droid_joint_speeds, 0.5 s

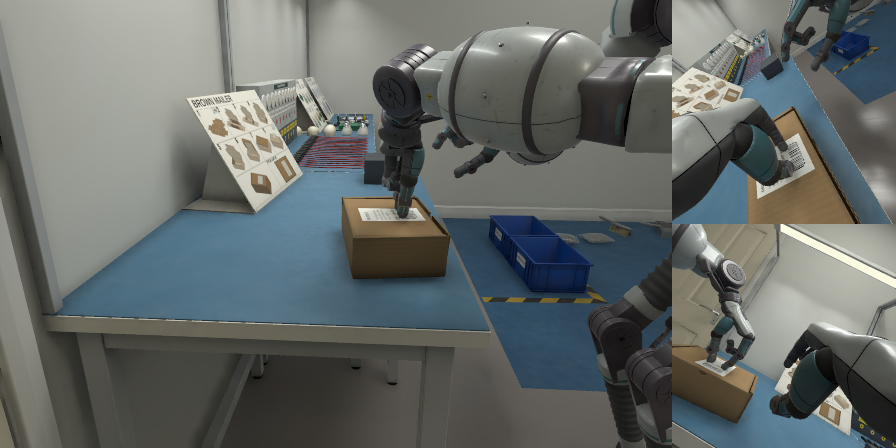R joints 55 40 -72 139 -41 -74 76, 567 10 152, 75 19 -64, 64 9 77, 37, tips 21 19 153, 21 97 155, 9 55 93. L joints 85 53 -65 102 97 -64 -43, 681 177 92, 1 -1 -100, -14 99 -1, 9, tips 21 -38 153, 23 -78 155, 9 -55 93. Torso joints 449. Base. Camera 740 998 332, 7 -94 -32, -100 -7 0

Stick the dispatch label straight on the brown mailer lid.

[0.00, 0.00, 0.00, 0.01, 0.00, -0.01, -0.01, 0.68, 0.000, 0.000, 0.000, 0.000, 0.000, 0.000, 0.000, 0.000, 0.000, 0.04, 0.13, 0.04, 0.18, 0.04, -0.01, 0.13, 0.90, -0.001, 0.003, 0.000, -0.001, -0.006, -0.001, 0.000, 0.000, 0.000, -0.001, 0.000, 0.000, 0.000]
